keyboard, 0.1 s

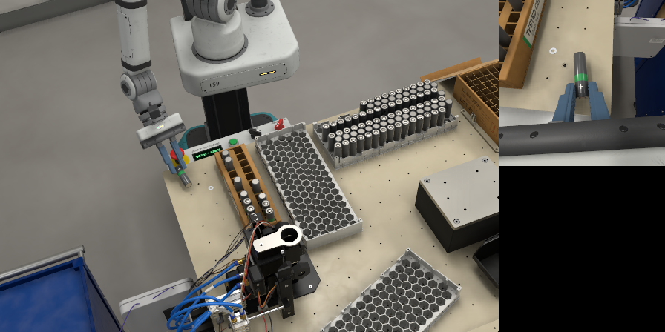R -284 1117 969, 34 71 -61, -87 0 -49, 17. Camera 1144, -7 76 65, 100 9 0

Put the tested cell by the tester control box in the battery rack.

> r12 x17
